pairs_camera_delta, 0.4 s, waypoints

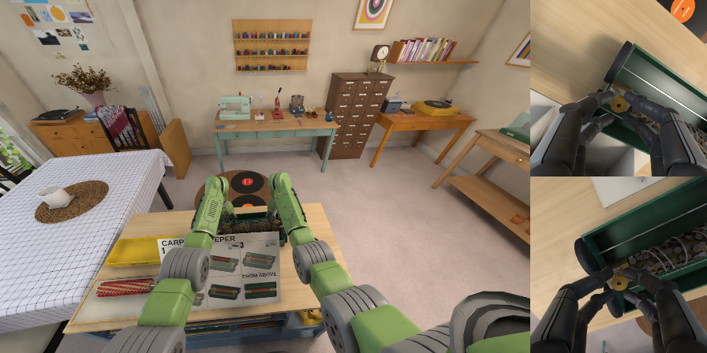R 57 216 863, 0 76 65, -95 -20 23, 12, tips 18 -14 147, 18 14 146, -18 14 146, -18 -14 147. L -186 230 846, 0 76 65, 81 -39 45, 12, tips 18 14 147, 18 -14 147, -18 -14 147, -18 14 147. Base. Camera 1703, 0 -76 -65

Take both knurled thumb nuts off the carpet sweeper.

R: position x=+0 y=+2 z=+2 rotation rx=-0.1 ry=+40.0 rz=+34.3 grip=-1 thumb thumb_x=+0 thumb_y=+2 thumb_z=+0 index index_x=+0 index_y=-1 index_z=+0 middle middle_x=+0 middle_y=-1 middle_z=+0 ring ring_x=+0 ring_y=+1 ring_z=+0 | L: position x=+0 y=+2 z=+1 rotation rx=-0.2 ry=+40.2 rz=+34.3 grip=-1 thumb thumb_x=+0 thumb_y=-1 thumb_z=+0 index index_x=+0 index_y=+1 index_z=+0 middle middle_x=+0 middle_y=+1 middle_z=+0 ring ring_x=+0 ring_y=-1 ring_z=+0 | base forward=+0 left=+0 turn_left=+0.0
